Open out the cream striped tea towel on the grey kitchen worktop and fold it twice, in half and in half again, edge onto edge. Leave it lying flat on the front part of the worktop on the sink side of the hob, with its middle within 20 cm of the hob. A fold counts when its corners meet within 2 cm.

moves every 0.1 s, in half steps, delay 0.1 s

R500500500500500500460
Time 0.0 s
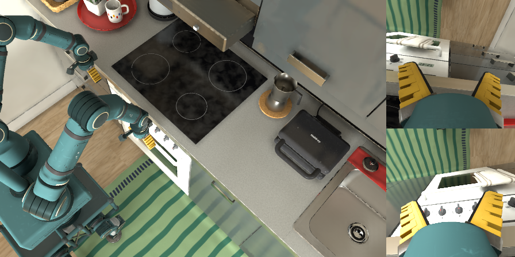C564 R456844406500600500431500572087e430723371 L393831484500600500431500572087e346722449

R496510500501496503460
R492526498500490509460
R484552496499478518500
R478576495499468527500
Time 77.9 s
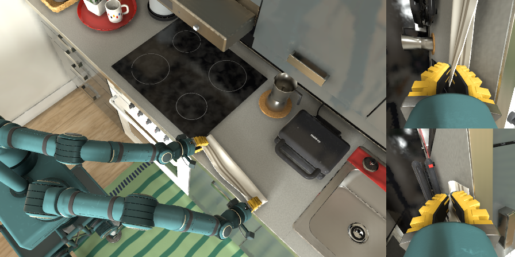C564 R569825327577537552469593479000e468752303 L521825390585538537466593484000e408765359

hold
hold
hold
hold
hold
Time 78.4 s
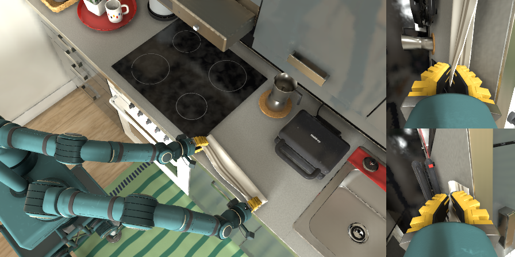C564 R569825327577537552469593479000e468752303 L521825390585538537466593484000e408765359

hold
hold
hold
hold
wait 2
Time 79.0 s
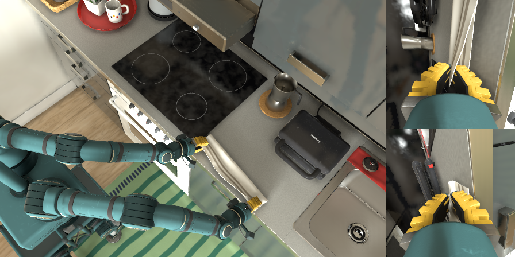C564 R569825327577537552469593479000e468752303 L521825390585538537466593484000e408765359

hold
R500500500500500500518
hold
hold
hold
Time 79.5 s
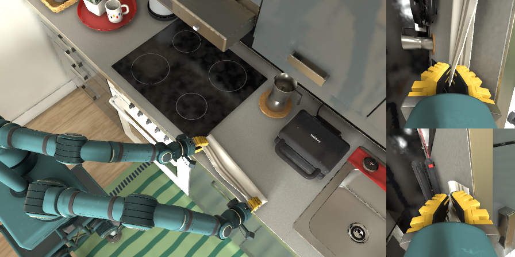C564 R569825327577537552469593479000e468752303 L521825390585538537466593484000e408765359

hold
hold
hold
hold
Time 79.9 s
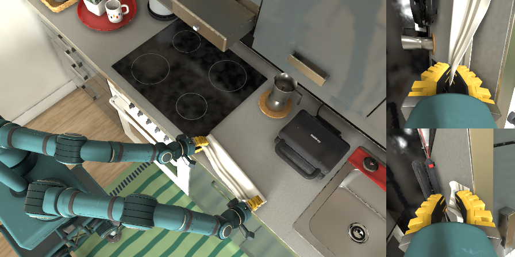C564 R569825327577537552469593479019e468751303 L521825390585538537466593484000e408765359

hold
hold
hold
hold
hold
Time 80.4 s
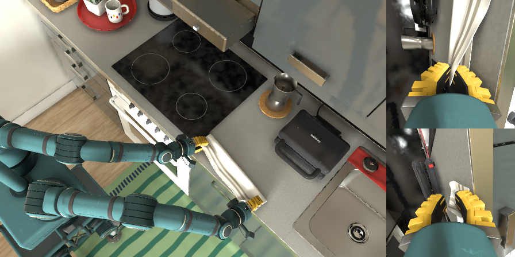C564 R569825327577537552469593479019e468751303 L521825390585538537466593484000e408765359

hold
R508500493
R515496485
R525494475
R532490470
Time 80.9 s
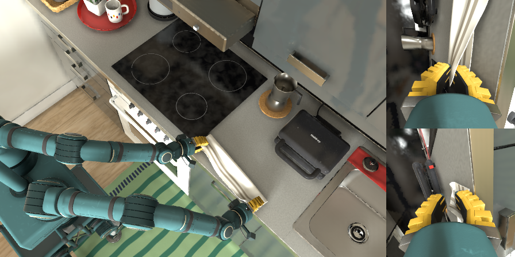C564 R571825326577538552469593479020e468753303 L521825390585538537466593484000e408765359

R532490465497500501500
R525492466496498503500
R506492463494496506500
R490496463492496511540
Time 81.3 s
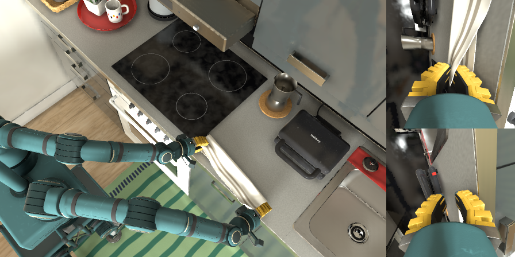C564 R577823319576539552468592478020e470757302 L521825390585538537466593484000e408765359

R480500466490494515500
R477506476489492517500
R480514491489492517500
R486518506490494515500
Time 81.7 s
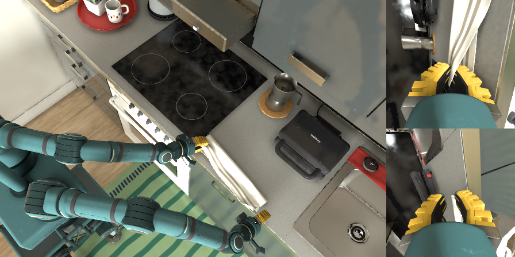C564 R573823312570549552461587470020e469755302 L521825390585538537466593484000e408765359

R491520513492496511500
R494514511494498508500
R495508504495498504500
hold
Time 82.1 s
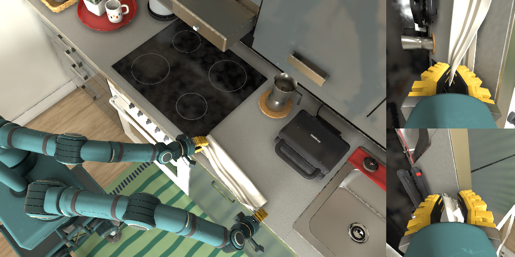C564 R571827314564558551455582464040e469755305 L521825390585538537466593484000e408765359

hold
hold
hold
hold
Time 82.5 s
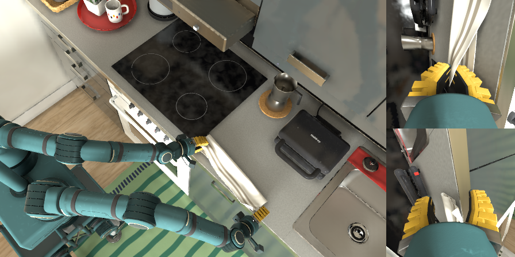C564 R571827314563559551454581463061e469755305 L521825390585538537466593484000e408765359

hold
hold
hold
hold
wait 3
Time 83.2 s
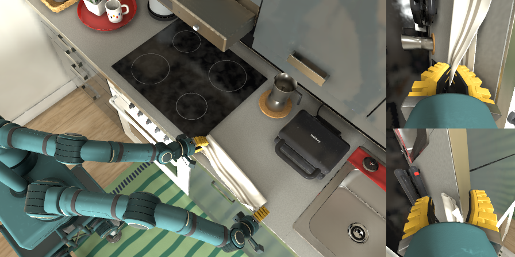C564 R571827314563559551454581463061e469755305 L521825390585538537466593484000e408765359

hold
hold
hold
hold
hold
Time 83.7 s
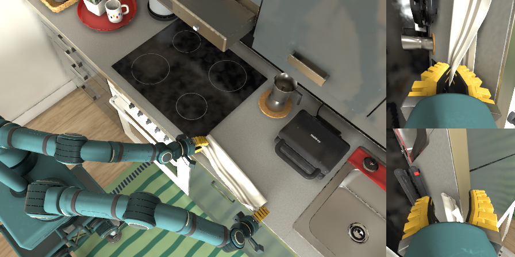C564 R571827314563559551454581463061e469755305 L521825390585538537466593484000e408765359

hold
hold
hold
hold
hold
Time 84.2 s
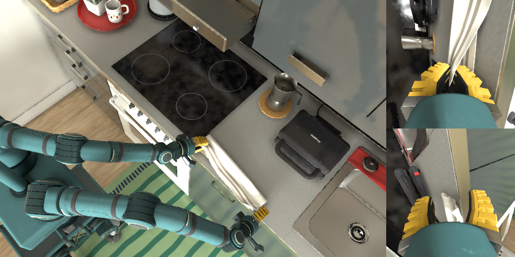C564 R571827314563559551454581463061e469755305 L521825390585538537466593484000e408765359

hold
hold
hold
hold
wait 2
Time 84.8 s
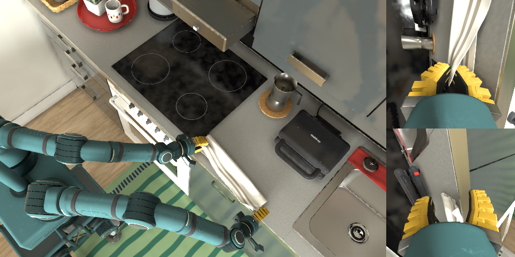C564 R571827314563559551454581463061e469755305 L521825390585538537466593484000e408765359

hold
hold
hold
hold
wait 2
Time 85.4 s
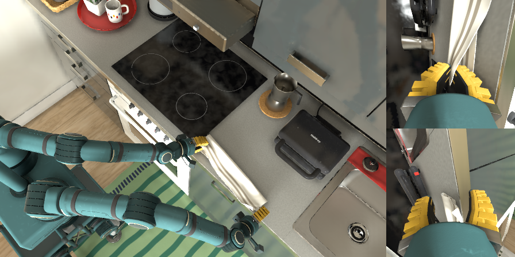C564 R571827314563559551454581463061e469755305 L521825390585538537466593484000e408765359

hold
hold
hold
hold
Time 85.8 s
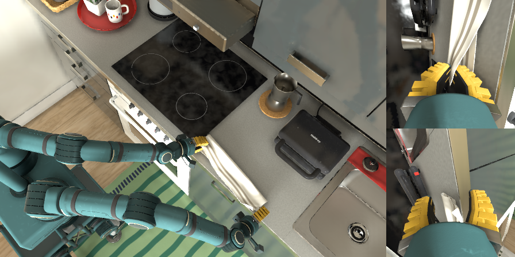C564 R571827314563559551454581463061e469755305 L521825390585538537466593484000e408765359

hold
hold
hold
hold
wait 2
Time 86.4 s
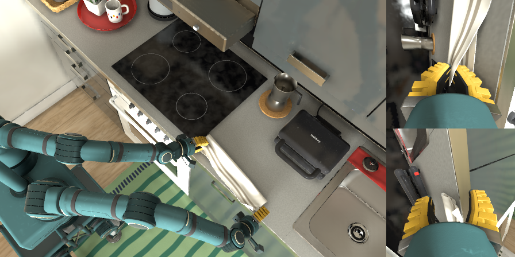C564 R571827314563559551454581463061e469755305 L521825390585538537466593484000e408765359

hold
hold
hold
hold
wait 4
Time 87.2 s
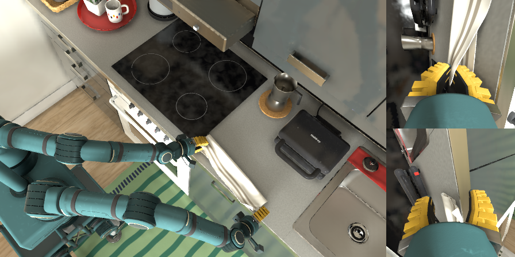C564 R571827314563559551454581463061e469755305 L521825390585538537466593484000e408765359

hold
hold
hold
hold
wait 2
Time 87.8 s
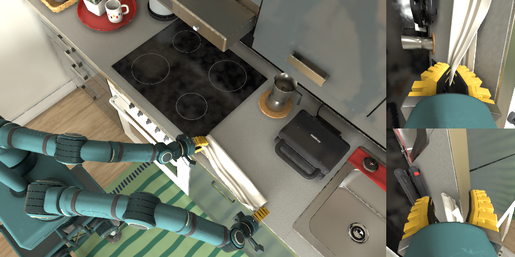C564 R571827314563559551454581463061e469755305 L521825390585538537466593484000e408765359

hold
hold
hold
hold
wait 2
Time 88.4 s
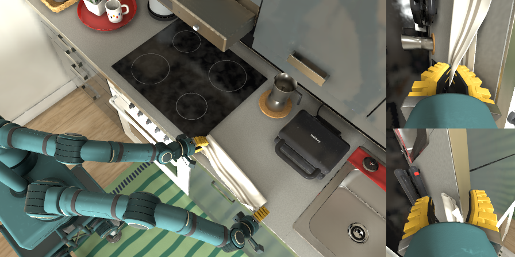C564 R571827314563559551454581463061e469755305 L521825390585538537466593484000e408765359

hold
hold
hold
hold
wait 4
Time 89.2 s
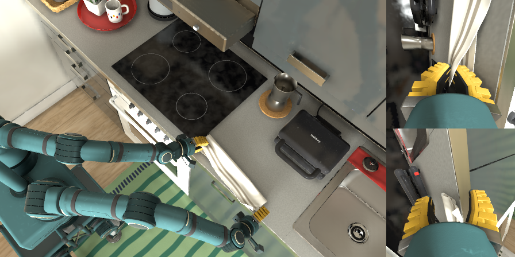C564 R571827314563559551454581463061e469755305 L521825390585538537466593484000e408765359

hold
hold
hold
hold
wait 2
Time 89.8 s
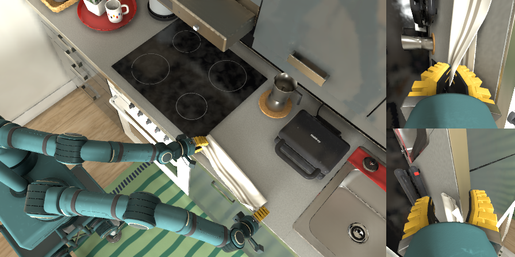C564 R571827314563559551454581463061e469755305 L521825390585538537466593484000e408765359

hold
hold
hold
hold
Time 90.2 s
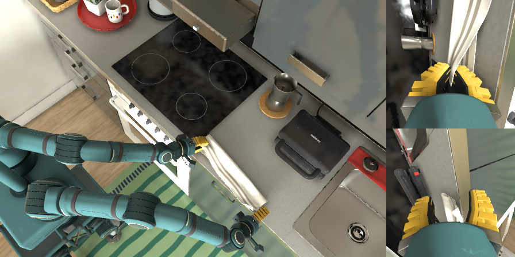C564 R571827314563559551454581463061e469755305 L521825390585538537466593484000e408765359

hold
hold
hold
hold
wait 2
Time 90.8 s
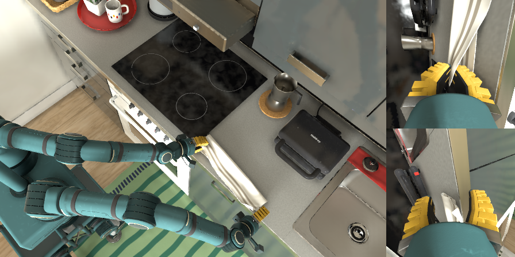C564 R571827314563559551454581463061e469755305 L521825390585538537466593484000e408765359

hold
hold
hold
hold
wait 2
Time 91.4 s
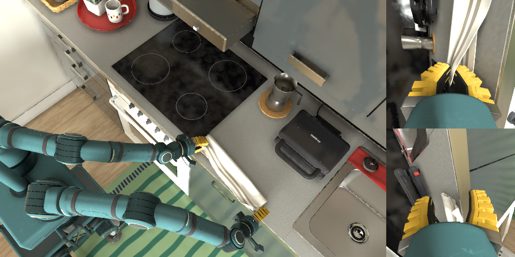C564 R571827314563559551454581463061e469755305 L521825390585538537466593484000e408765359

hold
hold
hold
hold
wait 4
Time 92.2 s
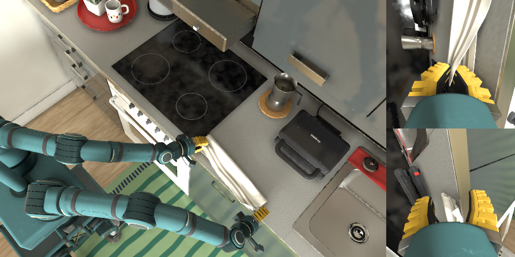C564 R571827314563559551454581463061e469755305 L521825390585538537466593484000e408765359

hold
hold
hold
hold
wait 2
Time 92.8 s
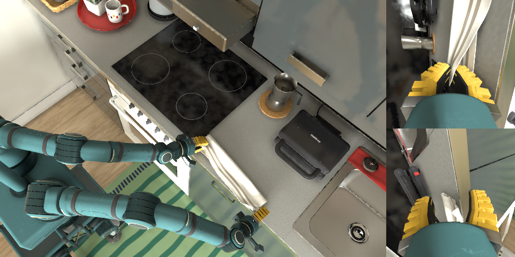C564 R571827314563559551454581463061e469755305 L521825390585538537466593484000e408765359

hold
hold
hold
hold
hold
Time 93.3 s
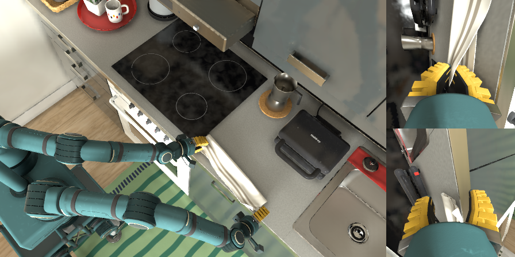C564 R571827314563559551454581463061e469755305 L521825390585538537466593484000e408765359

hold
hold
hold
hold
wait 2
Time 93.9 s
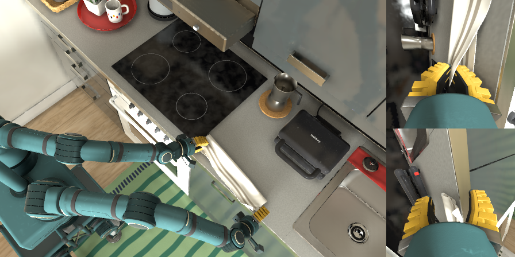C564 R571827314563559551454581463061e469755305 L521825390585538537466593484000e408765359

hold
hold
hold
hold
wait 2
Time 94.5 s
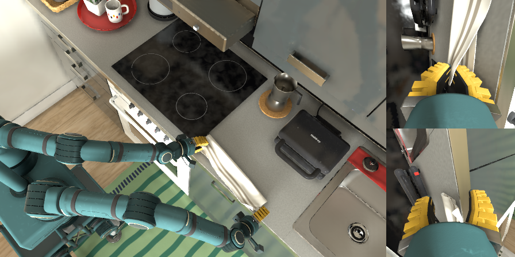C564 R571827314563559551454581463061e469755305 L521825390585538537466593484000e408765359

hold
hold
hold
hold
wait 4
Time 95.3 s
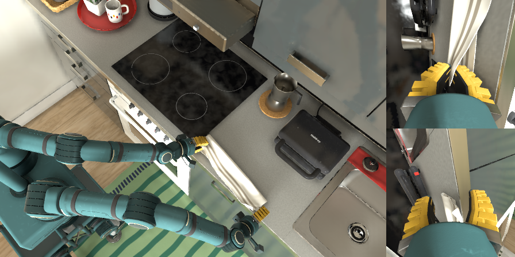C564 R571827314563559551454581463061e469755305 L521825390585538537466593484000e408765359

hold
hold
hold
hold
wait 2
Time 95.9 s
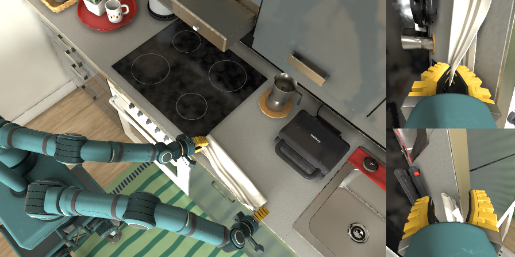C564 R571827314563559551454581463061e469755305 L521825390585538537466593484000e408765359

hold
hold
hold
hold
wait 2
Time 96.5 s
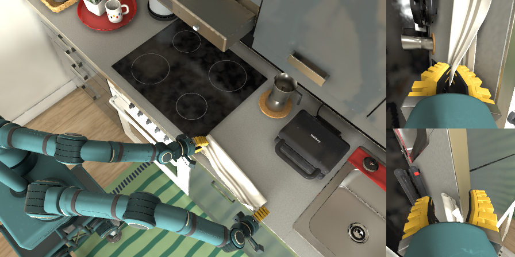C564 R571827314563559551454581463061e469755305 L521825390585538537466593484000e408765359

hold
hold
hold
hold
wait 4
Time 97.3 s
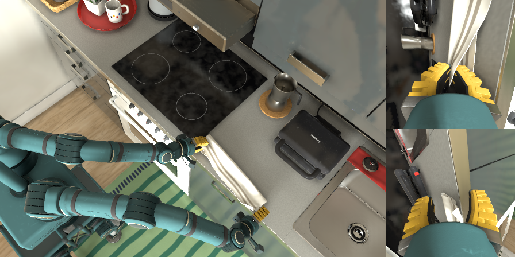C564 R571827314563559551454581463061e469755305 L521825390585538537466593484000e408765359

hold
hold
hold
hold
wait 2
